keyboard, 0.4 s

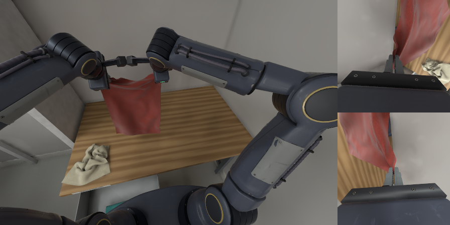R -46 284 475, -15 70 69, -15 -71 69, 3. L -241 283 432, -15 71 69, 15 71 -69, 4. Base. Head -12 48. Camera 1602, 0 74 67, 100 0 0

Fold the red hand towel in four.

R> d17 f4 w8 e2 z3 L> d15 f4 w16 e2 x2
